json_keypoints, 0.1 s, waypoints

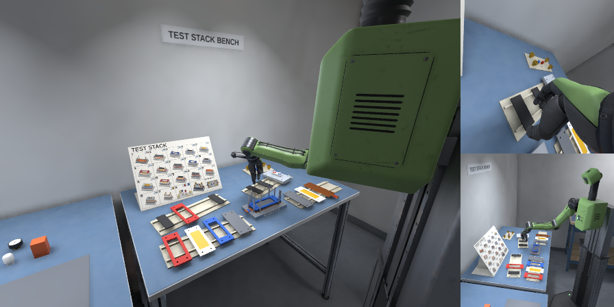R 413 -473 89, -16 3 -99, 15 -99 -5, 46, tips 15 16 124, 24 78 125, 6 78 125, -10 40 66. Base. Camera 92 448 559, 43 -84 -32, -89 -45 1
{"arm": {"points": [432.2, -476.2, 207.2, 408.2, -439.8, 90.5, 418.5, -505.4, 86.9], "thumb": [15.0, 16.1, 124.2], "index": [23.9, 77.6, 125.3], "middle": [5.9, 77.6, 125.4], "ring": [-10.1, 40.2, 66.4]}, "base": [0.0, 0.0, 0.000]}

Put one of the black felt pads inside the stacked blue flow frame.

{"arm": {"points": [420.3, -502.6, 198.9, 404.4, -468.2, 80.3, 406.3, -534.3, 79.3], "thumb": [15.4, 14.9, 124.4], "index": [24.1, 77.8, 125.4], "middle": [5.9, 78.1, 125.4], "ring": [-9.9, 40.3, 65.9]}, "base": [0.0, 0.0, 0.001]}
